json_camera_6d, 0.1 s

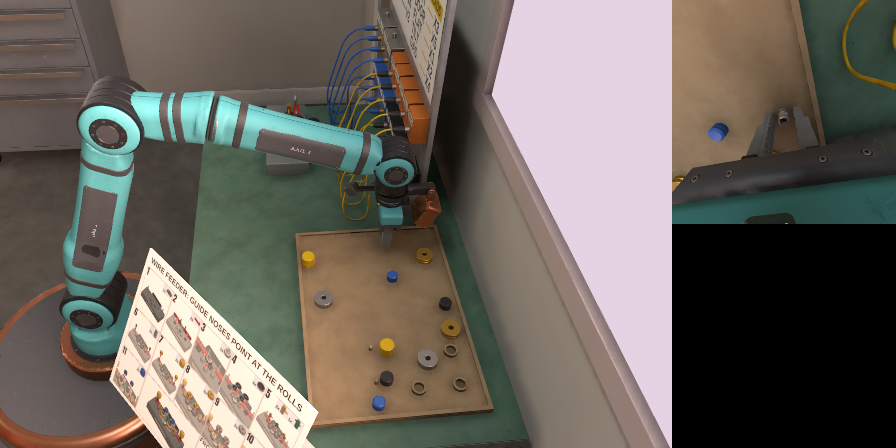R 114 30 1357, -2 70 71, -3 -71 70, 27. Base. Camera 1018, 2 -70 -71
{"arm": {"position": [0.114, 0.030, 1.357], "rotation": [-0.999, 0.005, -0.039, -0.031, -0.712, 0.701], "gripper": 0.027}, "base": [0.000, 0.000, 0.000]}

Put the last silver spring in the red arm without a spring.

{"arm": {"position": [0.114, 0.031, 1.359], "rotation": [-0.999, 0.005, -0.039, -0.031, -0.712, 0.701], "gripper": 0.027}, "base": [0.000, 0.000, 0.000]}
